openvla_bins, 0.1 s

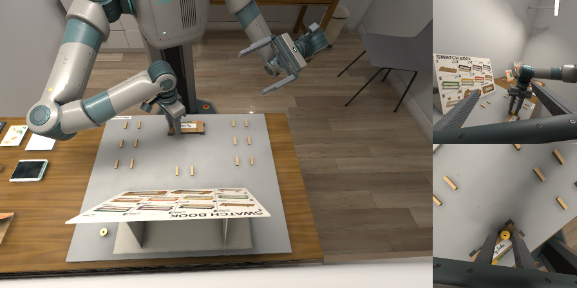R -166 -64 830, -3 52 85, -67 -65 37, 34. L 118 -225 651, -85 48 -23, -50 -86 5, 128. Base. Camera 722, 2 -52 -86

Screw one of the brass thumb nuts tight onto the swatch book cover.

128 128 129 128 128 129 65 128 128 128 128 128 128 255 128 128 128
